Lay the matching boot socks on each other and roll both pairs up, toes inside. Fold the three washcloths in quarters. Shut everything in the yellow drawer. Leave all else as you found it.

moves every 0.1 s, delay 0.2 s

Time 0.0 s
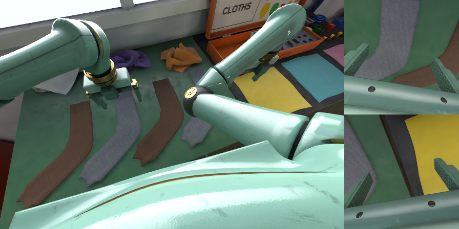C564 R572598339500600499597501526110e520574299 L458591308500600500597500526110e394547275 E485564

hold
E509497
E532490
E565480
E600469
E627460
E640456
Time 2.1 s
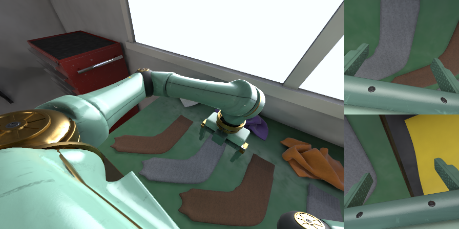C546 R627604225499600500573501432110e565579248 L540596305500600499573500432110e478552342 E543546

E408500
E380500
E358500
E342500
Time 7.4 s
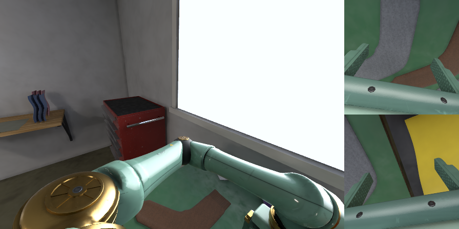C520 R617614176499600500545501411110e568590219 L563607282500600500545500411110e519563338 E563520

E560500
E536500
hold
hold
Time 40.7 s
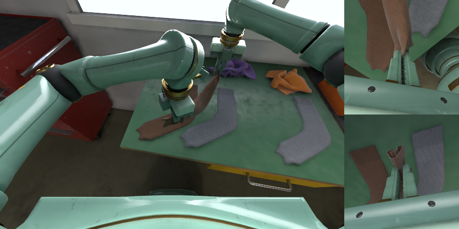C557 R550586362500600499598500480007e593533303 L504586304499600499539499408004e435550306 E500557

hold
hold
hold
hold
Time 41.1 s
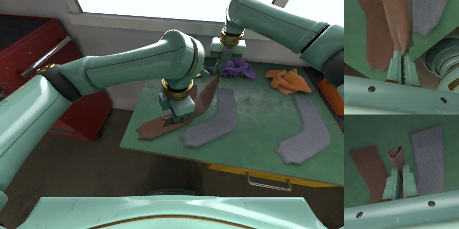C557 R550586362500600499598500480007e592533303 L504586304499600499539500408004e435550306 E500557

hold
hold
hold
hold
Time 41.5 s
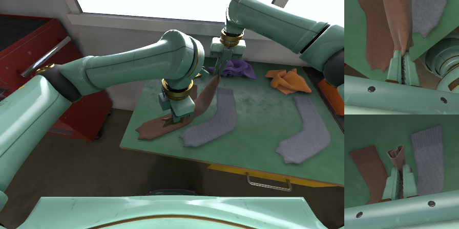C557 R550586362500600499598500480007e592533303 L504586304499600499539500408004e434550306 E500557

hold
hold
hold
hold
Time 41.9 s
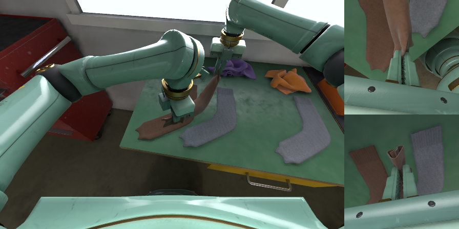C557 R550586362500600499598500480007e592533303 L504586304499600499539500408004e434550306 E500557

hold
hold
hold
hold
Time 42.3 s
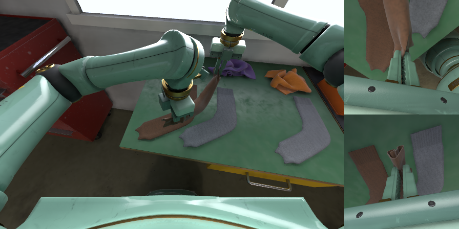C557 R550586362500600499598500480007e592533303 L504586304499600499539500408004e434550306 E500557

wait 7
R496500496 L497500496
R492501493 L493501493
R489502490 L489501489
R486502488500499500500 L487502486
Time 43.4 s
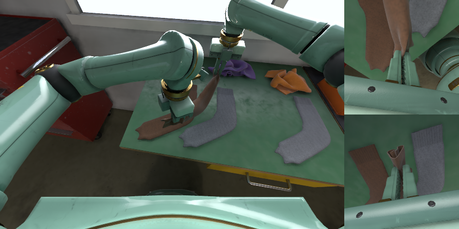C557 R549586361500600499598500480007e592533303 L503586303499600499539500408004e434550306 E500557

R485503486500499501500 L486502485
R485503486 L486503486500499500500
R486504489 L486504489
R486506493500499500500 L486507493
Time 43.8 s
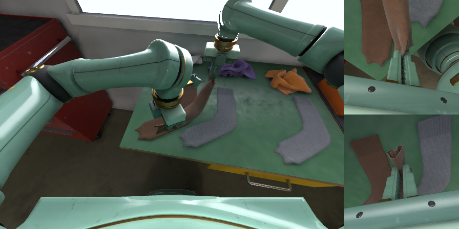C557 R543587356499600499598501481007e592534303 L498587298499600500539500408004e429550305 E500557

R487509498 L487510499e488513494
R488511503 L489512503
R489513506 L490513506
R489513507 L490514508
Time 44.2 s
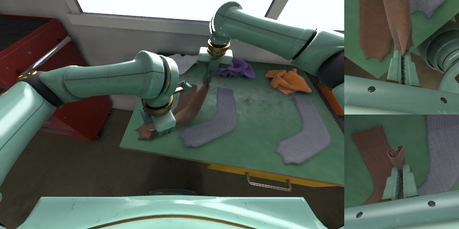C557 R538590354499600499598501481007e591535304 L493590296500600500539500408004e423552304 E500557

R489514507 L489514508
R490514508 L488514509
R489514508 L489514508
R489513508 L489515508
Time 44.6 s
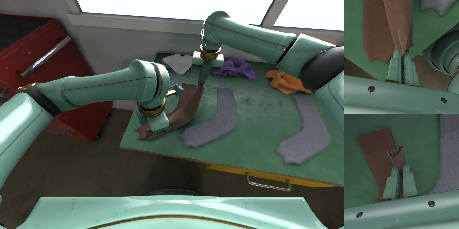C557 R533596357499600499598501481007e585538306 L487597299499600499539500408004e418558300 E500557

R489514508 L490515508e492518488
R490515508 L490515508
R490515508 L490515508
R490516507 L490515508
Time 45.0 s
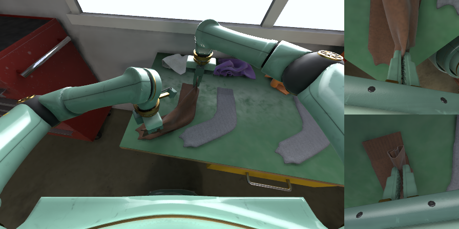C557 R528603361499600499598501481007e578542307 L483603303500600499539499408004e414565296 E500557

R490516507 L490515507
R491515507 L490515506
R494512505 L493512505
R496508503 L495509503
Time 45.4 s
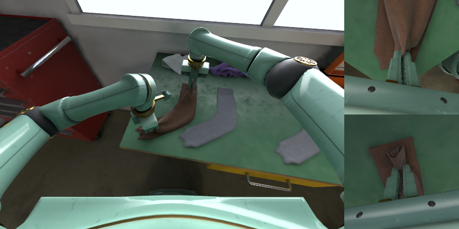C557 R524609364499600499598501481007e570546307 L479610306499600499539500408004e411571291 E500557

R498504501 L498504501
R499501500
R500499500501500500500
hold
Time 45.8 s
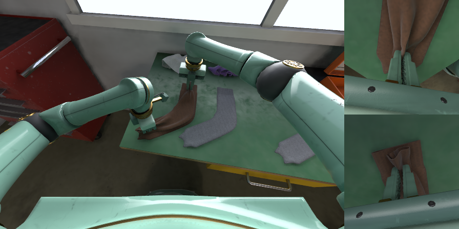C557 R523613365499600499598501481007e565548307 L477613307499600500539500408004e410574288 E500557

hold
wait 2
R500501500 L500500500
L500501500
R499503500 L500502500
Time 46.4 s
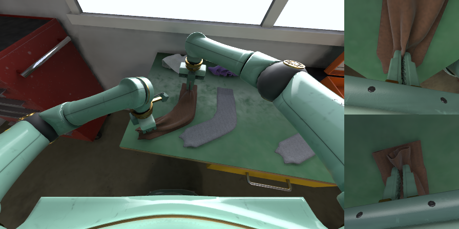C557 R523613366499600500598501481007e566548307 L477613307499600500539500408004e410574288 E500557

R499503500 L499502501
R499503500 L499502501
R499501500 L499502500
R499501500 Le501505497
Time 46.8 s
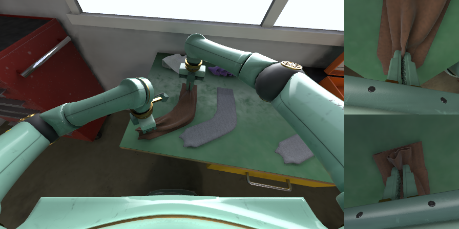C557 R522614366499600500598501481007e565548307 L477614308499600500540500408004e410574288 E500557

hold
hold
hold
hold
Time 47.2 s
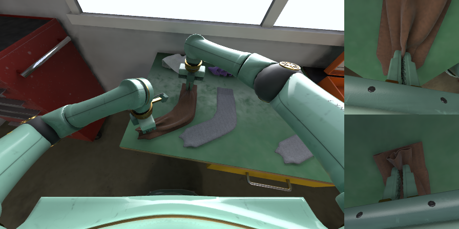C557 R522614366499600500598501481007e564549307 L477614308499600500540500408004e410576287 E500557

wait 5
R500500500500500500505 L499500500500501500514
L499500500500501500505
R500500500500500500497 L500500499500500500500
hold
hold
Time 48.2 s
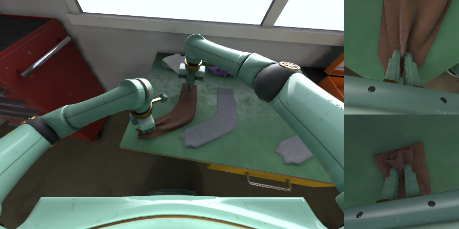C557 R522614366499600500598501481010e564549307 L476614308499600500539500408008e410576287 E500557

L500499500
R500500499500500500508 L500499500500500500508
hold
hold
L500500500
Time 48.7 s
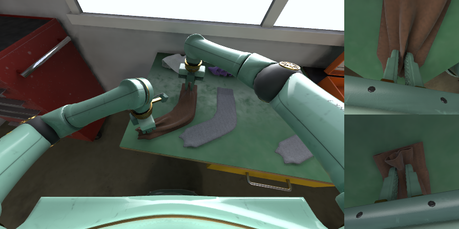C557 R522614366499600500598501481016e564549307 L477614308499600500539500408016e410576287 E500557

R500500500500500500509 L500501500500500500509
hold
hold
L500500499
